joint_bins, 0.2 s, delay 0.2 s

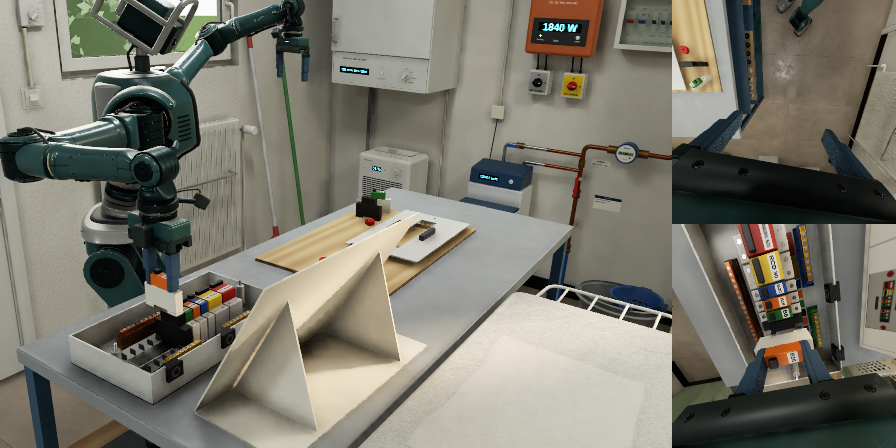R joints 91 128 -87 99 -90 94 -76, 123 -649 144, 0 0 -100, 73 -69 -1, 44. L joints 139 51 -113 81 -63 110 -117, 447 343 392, 0 0 -100, -57 82 0, 110. Torso joints 419. Base. Camera 249 -1694 624, 16 93 -34, 99 -16 4

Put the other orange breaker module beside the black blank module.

129 128 115 127 125 116 128 74 128 128 128 128 128 128 128 255 128 128 128 128
